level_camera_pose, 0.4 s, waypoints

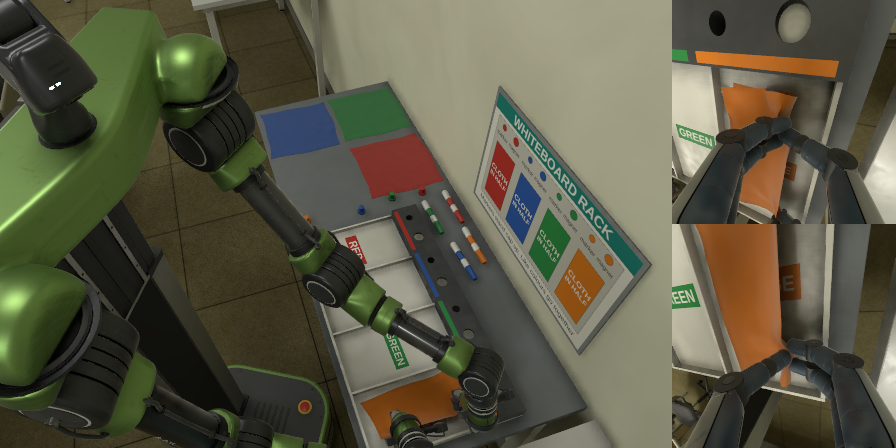R 75 1188 331, -9 94 32, 28 33 -90, 0, tips 0 -1 142, 12 11 145, -12 11 144. L 228 1188 380, -10 94 31, 28 33 -90, 0, tips 0 3 141, 12 -1 143, -12 -7 145. Base. Camera 1227, -4 78 62, 100 6 0
R519797333491594532528533410000t500500500i500500500m500500500 L557797345490594531528533410000t500500500i500500500m500500500 B500500500

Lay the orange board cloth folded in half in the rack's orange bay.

R520798330490594533527534410000t500519488i500483492m500484493 L558798342490594532528534410000t500482488i500512493m500518491
